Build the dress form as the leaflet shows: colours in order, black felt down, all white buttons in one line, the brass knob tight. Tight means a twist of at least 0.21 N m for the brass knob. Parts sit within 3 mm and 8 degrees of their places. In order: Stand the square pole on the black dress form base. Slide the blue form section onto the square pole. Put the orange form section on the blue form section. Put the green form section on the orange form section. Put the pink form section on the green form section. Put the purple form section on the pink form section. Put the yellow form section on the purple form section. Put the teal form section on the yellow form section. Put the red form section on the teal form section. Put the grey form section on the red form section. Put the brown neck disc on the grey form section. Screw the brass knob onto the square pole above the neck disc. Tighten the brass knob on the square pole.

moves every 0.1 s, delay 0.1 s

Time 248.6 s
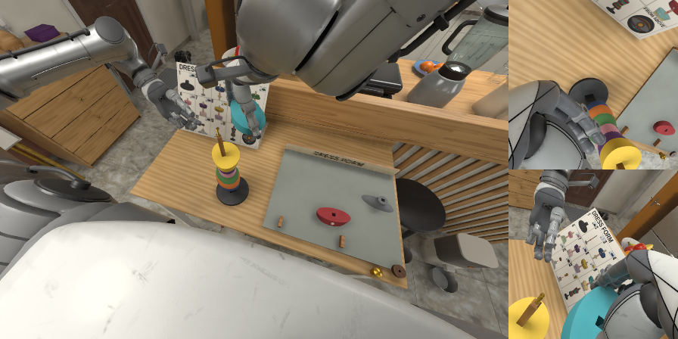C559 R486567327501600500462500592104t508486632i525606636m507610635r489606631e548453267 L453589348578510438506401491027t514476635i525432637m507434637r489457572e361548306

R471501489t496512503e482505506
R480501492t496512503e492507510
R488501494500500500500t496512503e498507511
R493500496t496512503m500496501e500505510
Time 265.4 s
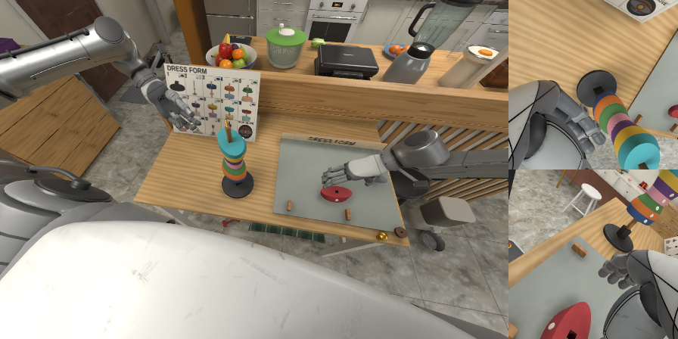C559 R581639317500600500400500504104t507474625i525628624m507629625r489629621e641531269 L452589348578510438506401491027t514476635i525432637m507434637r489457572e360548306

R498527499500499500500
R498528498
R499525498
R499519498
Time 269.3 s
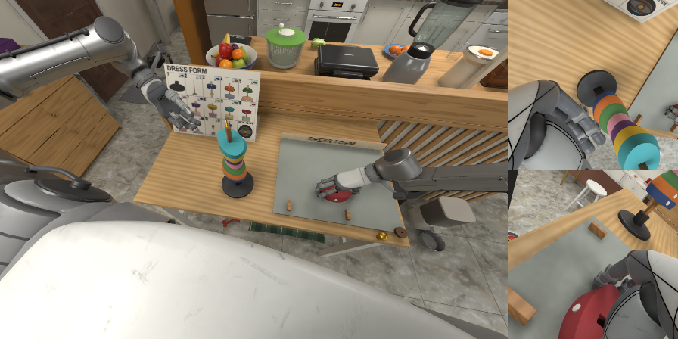C559 R580658317500600500400500503104t507477626i525623630m506628626r489622626e640545273 L452589348578510438506401491027t514476635i525432637m507434637r489457572e360548306

Ri500503497m500501499r500506496
Rt500498499m500498501
Rm500497502
hold
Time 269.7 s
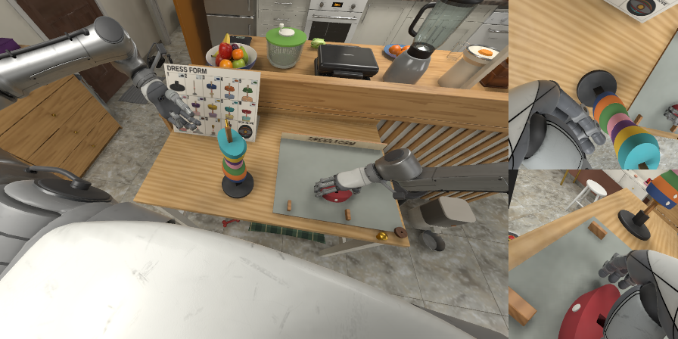C559 R580658317500600500400500503104t507475626i525628625m506629625r489629621e640545273 L452589348578510438506401491027t514476635i525432637m507434637r489457572e360548306

hold
R500491499
R500482499
R500474498
R501469498
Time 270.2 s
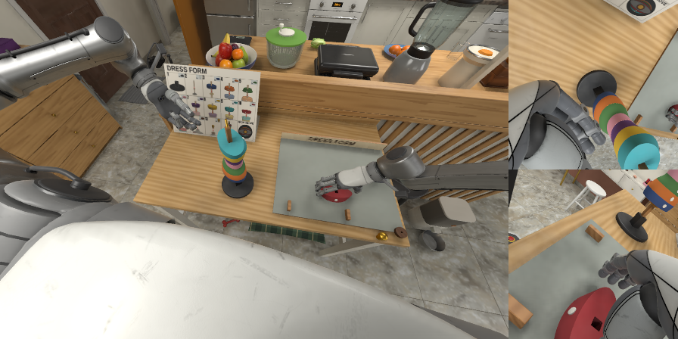C559 R580653317500600500400500503104t507475626i525628625m506628625r489629621e640539271 L452589348578510438506401492027t514476635i525432637m507434637r489457572e360548306

R502471498
R502477498
R503483499
R503488499500501500500e502495495
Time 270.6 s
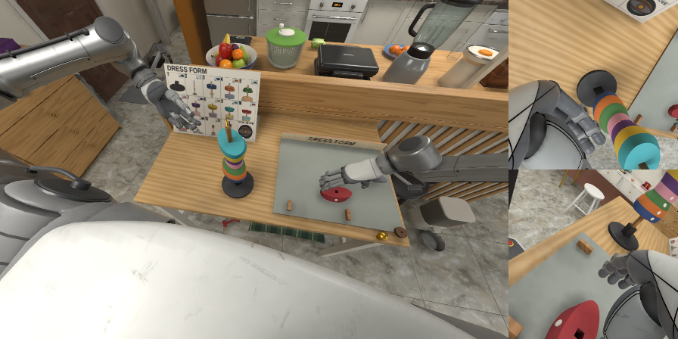C559 R581642317500600500400500503104t507475626i525628625m506628625r489629621e641531269 L452589348578510438506401491027t514476635i525432637m507434637r489457572e360548306

R502493499e502501496
R501497499e501503499
Re500503501
R500499499
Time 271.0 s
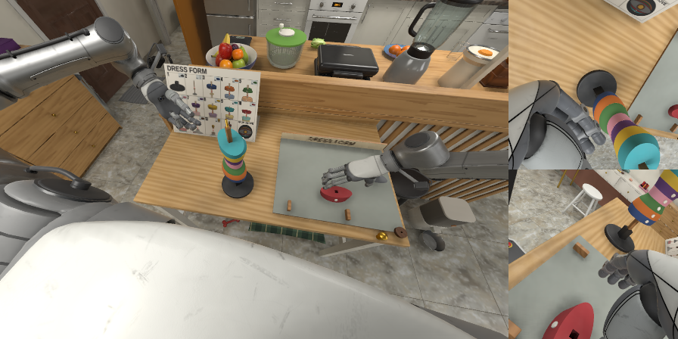C559 R581639317500600500400500504104t507475626i525628625m506628625r489629621e642531267 L452589348578510438506401491027t514476635i525432637m507434637r489457572e360548306

hold
hold
R498510499500502500500
R496521500500503500500
R496527500500503500500
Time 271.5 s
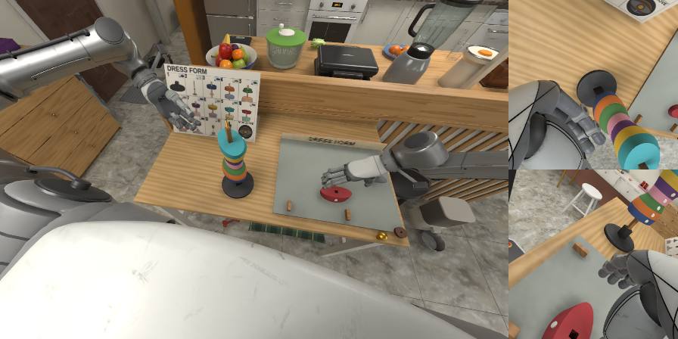C559 R581642317500600500400500506104t507475626i525628625m506628625r489629621e642535269 L452589348578510438506401491027t514476635i525432637m507434637r489457572e360548306

R497528499500502500500
R499525498
R500520498
R500514498
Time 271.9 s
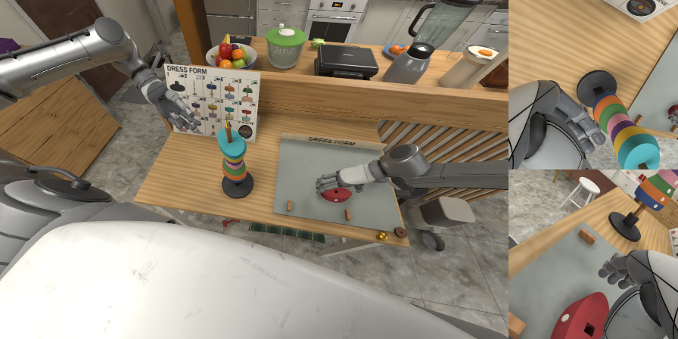C559 R579654317500600499400500508104t507475626i525628625m506628625r489629621e641543271 L452589348578510438506401491027t514476635i525432637m507434637r489457572e360548306

R500509499
R500505499
R501503499
hold
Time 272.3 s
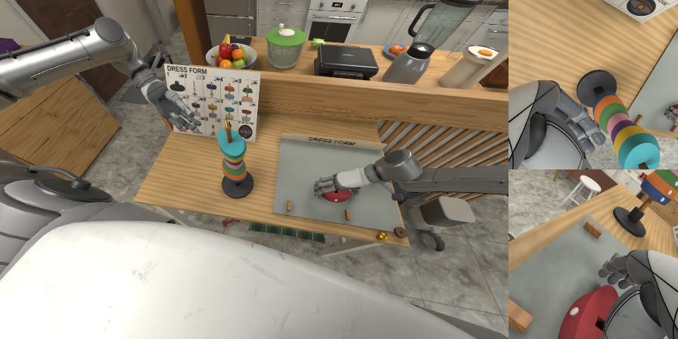C559 R579658317500600499400500508104t507475626i525628625m506628625r489629621e641546271 L452589348578510438506401491027t514476635i525432637m507434637r489457572e360548306

hold
hold
Rt500503501i500497503m500496503r500497503
Rt501507502i500493505m500493505r500493505
Rt501510504i500490506m500490506r500490507
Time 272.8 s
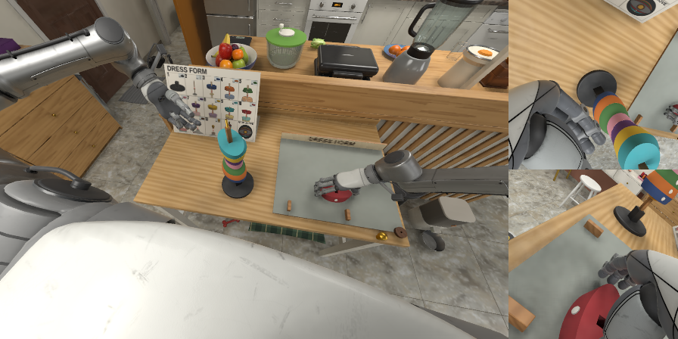C559 R580658317500600500400500508104t507478627i525625627m506625628r489626624e641546271 L452589348578510438506401491027t514476635i525432637m507434637r489457572e360548306

Rt501511505i500489506m500489506r500489507
Rt501508505i500490506m500490506r500493504
Rt499493497i500496503m500501500r500494503
R500500499t499489495i500496502r500496502
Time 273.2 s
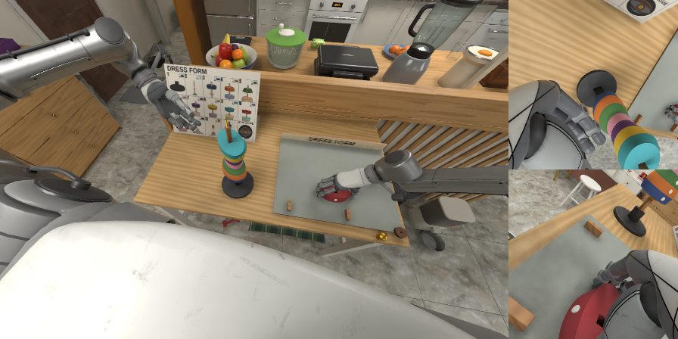C559 R580658317500600500400500508104t508482630i525614634m507618634r489616630e641546271 L452589348578510438506401491027t514476635i525432637m507434637r489457572e360548306

Rt499495498i500499500m500497500r500495501
Rt499503501i500496501m500494502r500498500
Rt499509503i500496501m500493502
Rt501517504i500493502m500492502r500501500
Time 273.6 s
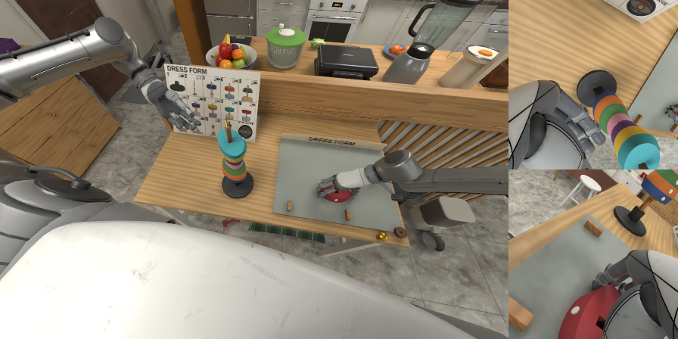C559 R580658317500600500400500508104t508480629i525610635m506615634r489612631e641546271 L452589348578510438506401491027t514476635i525432637m507434637r489457572e360548306

Rt500514503i500489502m500488502r500493500
R500497499t499510502m500486502r500490500
R500494499t498506501i499491501r500498501
R501491499t498506501m500487501r501497501
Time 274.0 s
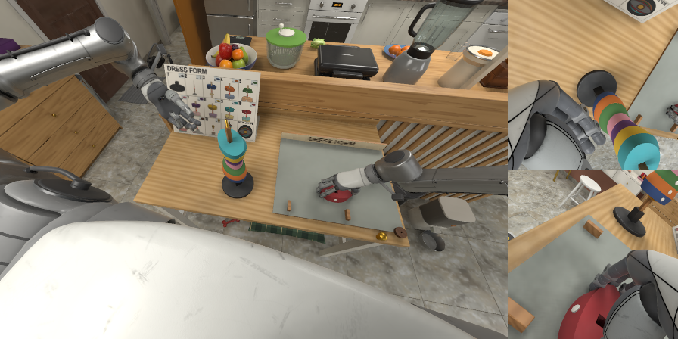C559 R579657317500600500400500508104t508486631i526605636m506615635r488609631e641545271 L452589348578510438506401491027t514476635i525432637m507434637r489457572e360548306

R501489499t498507501i498494501
R500492499t498507501r501499500
R500496499t498507501m501488501r501499500
Rt497506501
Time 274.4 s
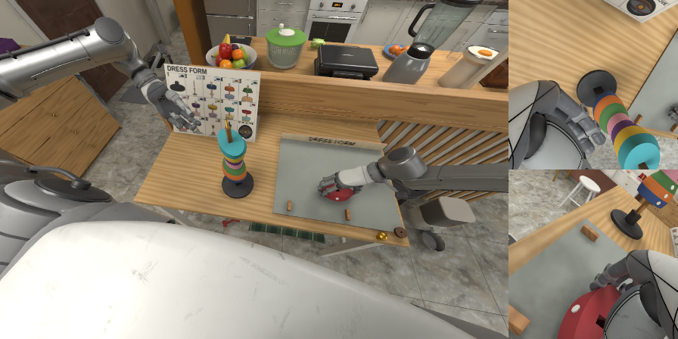C559 R580654317500600500400500508104t508486631i526606636m506615634r488610631e641543270 L452589348578510438506401491027t514476635i525432637m507434637r489457572e360548306

Rt497506501
R500498499t497506501r502498500
R500488499t497507500m501487501
R501474499t496507500
R497462499500497500500t496506500r501497501
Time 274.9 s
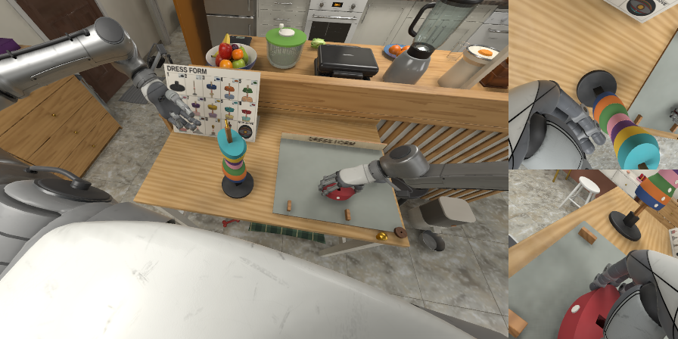C559 R580649317500600500400500508104t508486630i526605636m507615634r489609631e641539269 L452589348578510438506401492027t514476635i525432637m507434637r489457572e359548306

R492456499500493500500t496506501
R486460501499487500500t496506501m500487501
R482469503499483500500t496506501r501499500
R480476503499481500500t496507501
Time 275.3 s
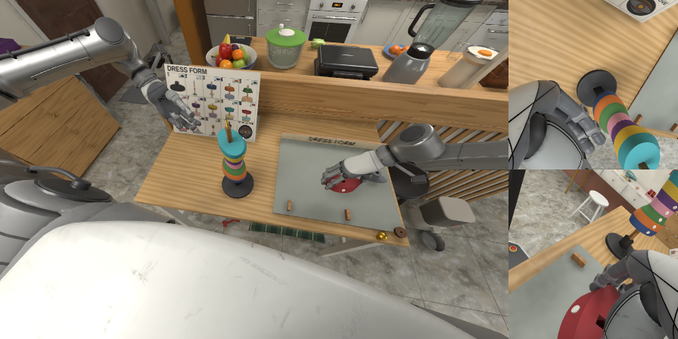C559 R574633318500600500400500491104t508486630i526605636m506614634r489609632e638527272 L452589348578510438506401491027t514476635i525432637m507434637r489457572e360548306

R479478503499481500500t495507501
R478478503499481500500t495507501m501488501
R479477503500481500500t495506500i497495500r502498500
R480477502500481500500t495506500
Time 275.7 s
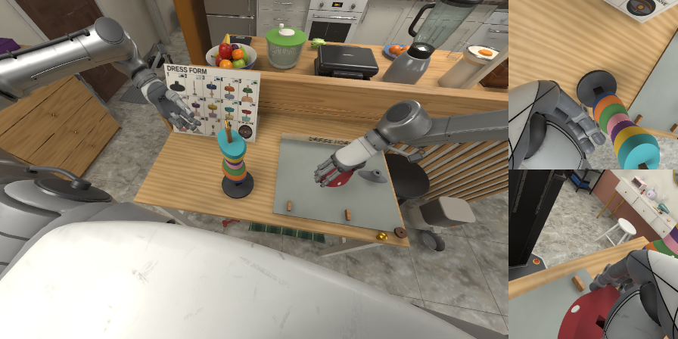C559 R565623320501600499407500463104t508486630i526605636m507614634r489609631e631521281 L452589348578510438506401492027t514476635i525432637m507434637r489457572e360548306

R480477503500481500500t495506500m501487501
R479478503499481500500t495506501m500486501
R479478503499481500500t495506501i498495501
R478478503500481500500t494507501m500488501
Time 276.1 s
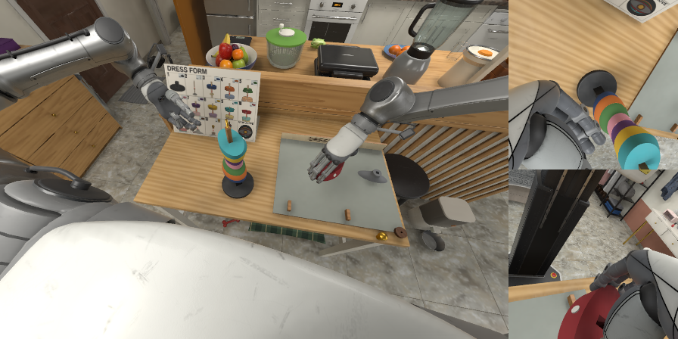C559 R556613321501600499422500438104t508485630i525604636m507614634r489609631e622516289 L452589348578510438506401492027t514476635i525432637m507434637r489457572e360548306

R479479502500482500500t494507501
R479478502500482500500t494507501m501488501
R479479502500481500500t494507501r501498501
R479478502500481500500t494507501m501489501e469488518
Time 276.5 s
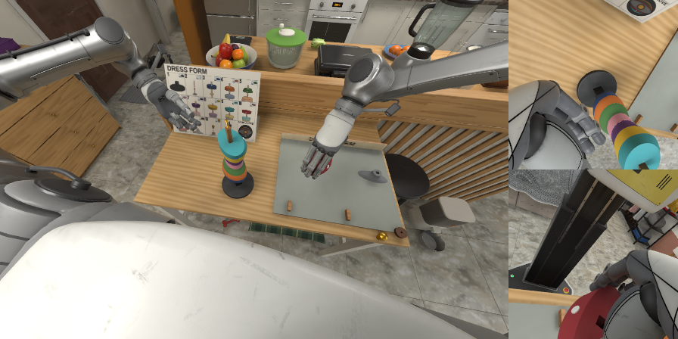C559 R547604323501600500442500418104t508485630i525604636m507614634r489609631e612512297 L453589348578510438506401491027t514476635i525432637m507434637r489457572e360548306

R479478501499482500500t494507501e469488516
R479478502500482499500t494507501r502499500e471491515
R479479501500481499500t494507501m501488501e471493514
R480479501500481500500t494507501e470492513
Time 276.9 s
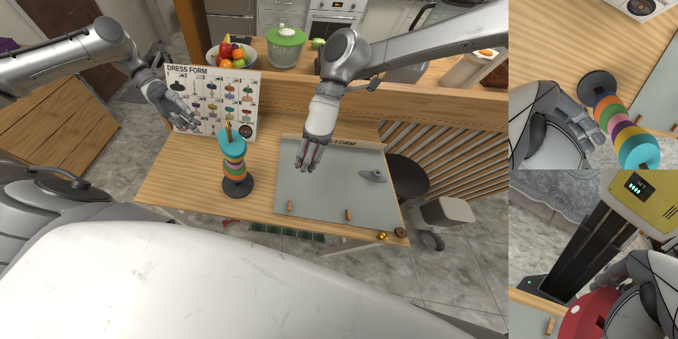C559 R538595324502600499468500405104t508485630i525605636m507614634r489609632e600506303 L453589348578510438506401491027t514476635i525432637m507434637r489457572e360548306

R481478502500481500500t494507501
R480478502500481500500t494507501
R479478502500481500500t495507500
R478478502500482500500t495508500
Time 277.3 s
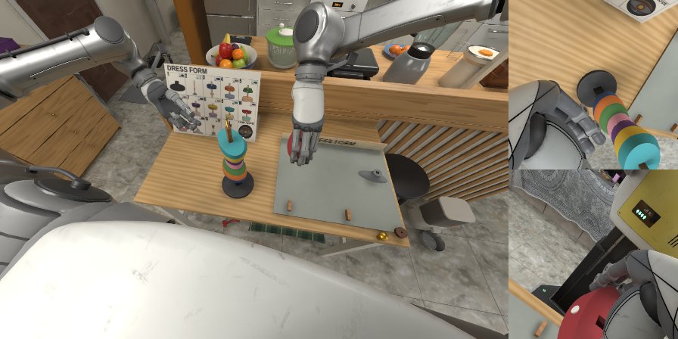C559 R529586326501600499496499400104t508485630i526605636m507614634r489609631e588502306 L453589348578510438506401491027t514476635i525432637m507434637r489457572e360548306

R479479502500482500500t495507501
R480479502500481500500t494507501
R480479502500481499500t494506501m500487501
R480479502501482499500t495507501
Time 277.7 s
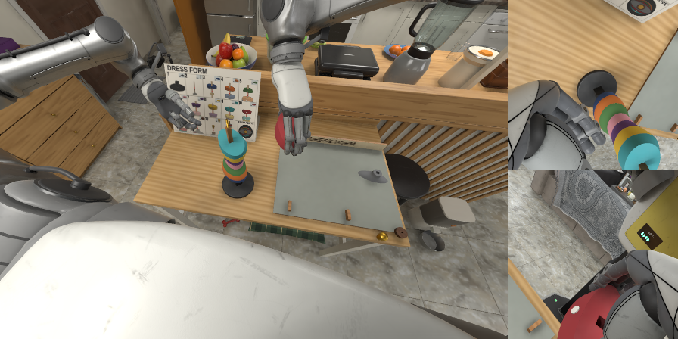C559 R520577328502600499524499403104t508485630i526604636m507614634r490609631e575499309 L453589348578510438506401492027t514476635i525432637m507434637r489457572e360548306

R479478502500482500500t495507501m501488501
R475479502500481500500t495507501e464492501
R470481502501482500500t495507501e459493500
R460488504501488500500t495507501e454502502
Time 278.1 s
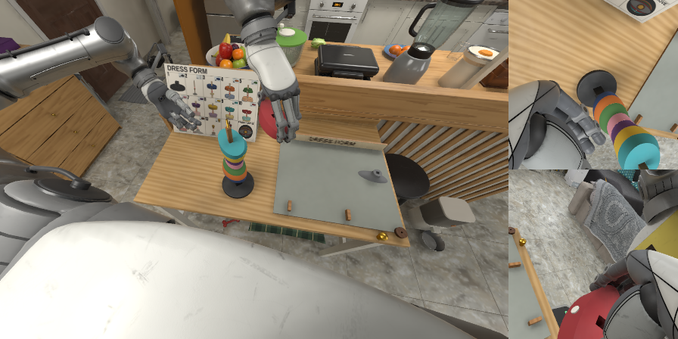C559 R508568330502600500550499413104t508485630i526604636m507614634r490609631e560495309 L453589348578510438506401491027t514476635i525432637m507434637r489457572e360548306

R452496506500494500500t495507501e449512505
R456502506t495507501
R465504505501499500500t495507501
R476503502t495507501
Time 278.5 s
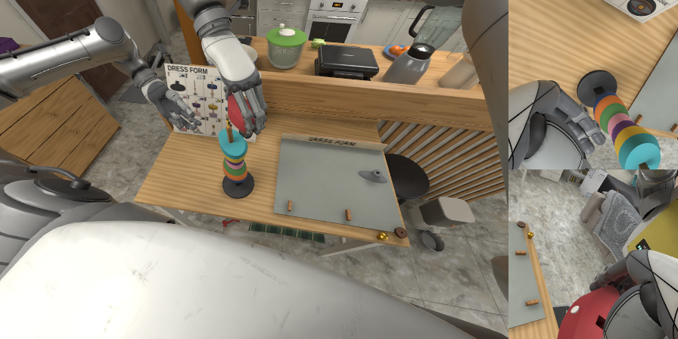C559 R490568333503600499555498417104t508485630i526604636m507614634r490609631e542500310 L453589348578510438506401492027t514476635i525432637m507434637r489457572e361548306

R484501500t495507501
R491500499t495507501
R495499499t495507501
R498499499t495507501
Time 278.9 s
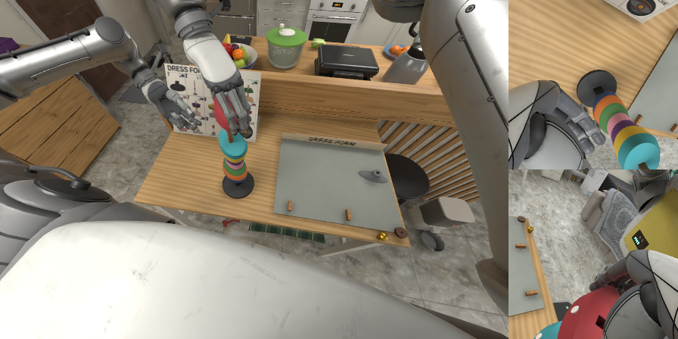C559 R484568334502600500555499417104t508485630i526604636m507614634r490609631e536502310 L453589348578510438506401491027t514476635i525432637m507434637r489457572e361548306

Rt495507501
Rt495507501
Rt495507501
Rt495507501
Rt495507501
Rt495507501
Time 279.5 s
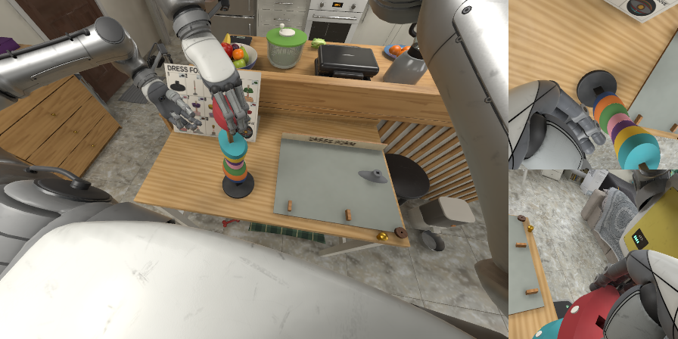C559 R484568334502600500555499417104t508485630i526604636m507614634r490609631e536502310 L453589348578510438506401491027t514476635i525432637m507434637r489457572e361548306

R502499498t495507501
Rt495507501
Rt495507501
Rt495507501
Rt495507501r501498501
R500498497t495507501
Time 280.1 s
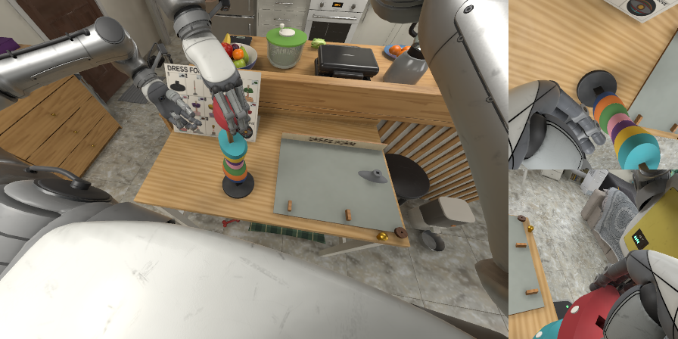C559 R485568334502600500555499417104t508485630i526604636m507614634r490609632e537502310 L453589348578510438506401491027t514476635i525432637m507434637r489457572e361548306

R499497497t495507501
R498497497501499500500t495507501r501499500
R499499498t495507501r501500500
R500502498t496507501
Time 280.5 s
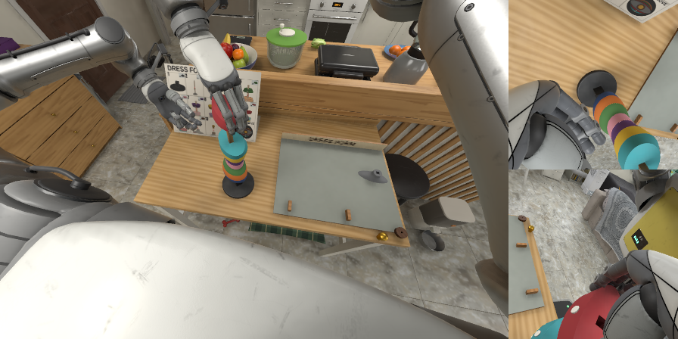C559 R484568333502600501556500417104t508485630i525604636m507614634r490610632e536502310 L453589348578510438506401491027t514476635i525432637m507434637r489457572e361548306

R501504498t496507501
R502505498t496507501
R501506498t496507501
R501508498t496507501
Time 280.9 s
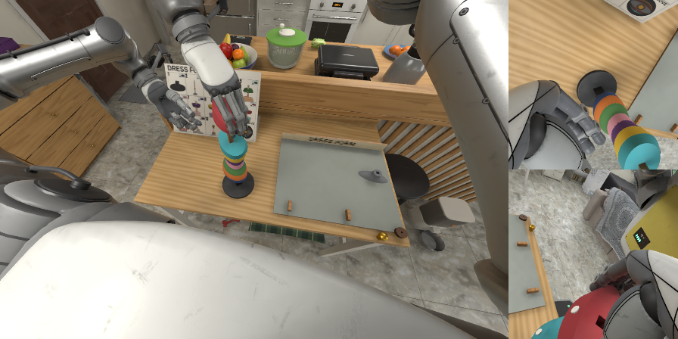C559 R484570333502600501556499417104t508485630i525604636m507614634r490610632e536503310 L453589348578510438506401492027t514476635i525432637m507434637r489457572e361548306

R501509498t496507501
R501508499t496507501
R502507499t496507501
R502506498t496507501
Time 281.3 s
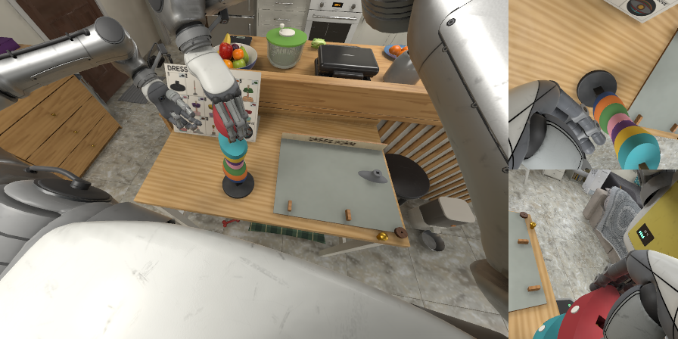C559 R484574333502600501556499417104t508485630i525604636m507614634r490610632e536505311 L453589348578510438506401491027t514476635i525432637m507434637r489457572e361548306

R502503498t496507501r500499500
R501501498t496507501
Rt496507501
Rt496507501r501498500
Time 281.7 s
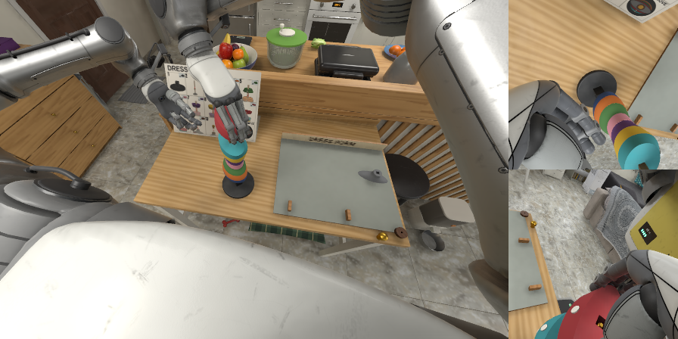C559 R484576333502600501556499417104t508485630i525604636m507614634r490610632e536506312 L453589348578510438506401491027t514476635i525432637m507434637r489457572e361548306

Rt496507501
Rt496507501
Rt496507501
R501499499499500500500t496507501
R500500499t496507501
Rt496507501
R501501498t496507501
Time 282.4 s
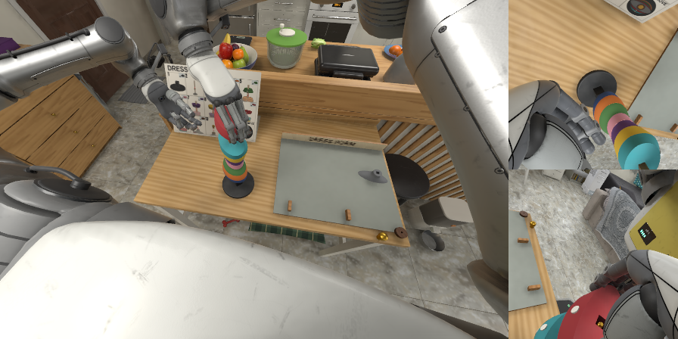C559 R484576334502600500556499417104t508485630i525604636m507614634r490610632e536507312 L453589348578510438506401491027t514476635i525432637m507434637r489457572e361548306

R501501498500498500500t496507501
R501501498500499500500t496507501
R500500498500503500500t496507501
R501501498t496507501
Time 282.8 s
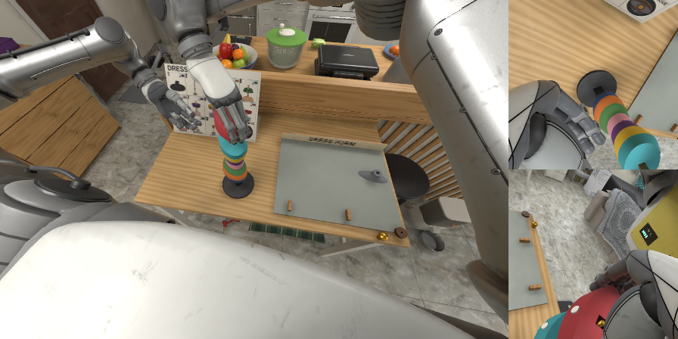C559 R484577334502600500556498417104t508485630i525604636m507614634r490610632e535507312 L453589348578510438506401491027t514476635i525432637m507434637r489457572e361548306

R501501499501498500500t496507501
R501501498501496500500t496507501
R501501497500501500500t496507501
R501502498t496507501
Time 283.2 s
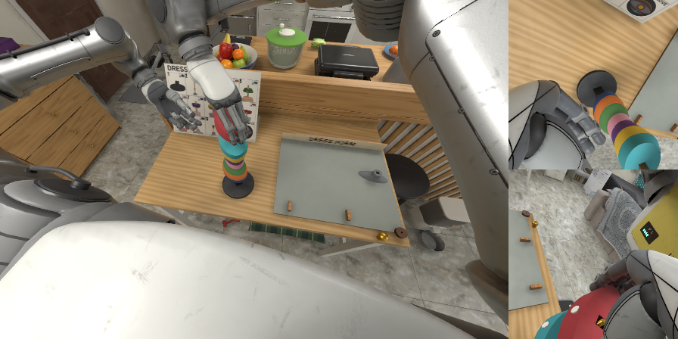C559 R484578333502600500557499418104t508485630i525604636m507614634r490610632e535507312 L453589348578510438506401491027t514476635i525432637m507434637r489457572e361548306

R501502499t496507501
R501502498500499500500t496507501
R501502498t496507501
Rt496507501
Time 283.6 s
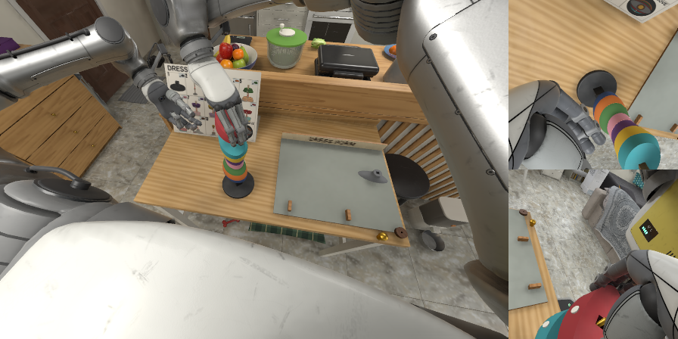C559 R484579333503600500556498417104t508485630i525604636m507614634r490610632e535508312 L453589348578510438506401492027t514476635i525432637m507434637r489457572e361548306

R501500498t496507501
Rt496507501
Rt496507501
R501499498t496507501
R500501498t496507501
R500505498t496507501
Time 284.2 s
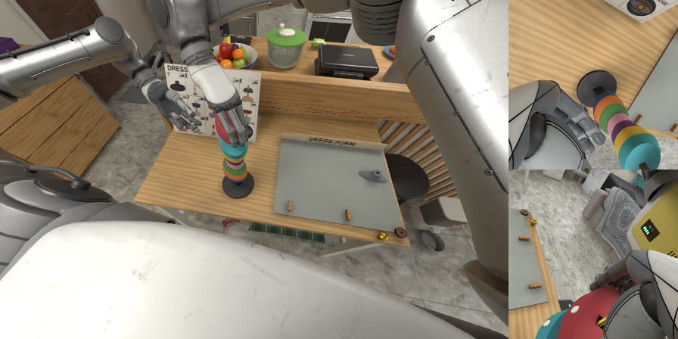C559 R484579334503600500556498417104t508485630i525604636m507614634r490610632e535509312 L453589348578510438506401491027t514476635i525432637m507434637r489457572e361548306

R501511497t496507501
R501518497t496507501
R501520498t496507501r500498500e495512502
R501517499t496507501e495511502
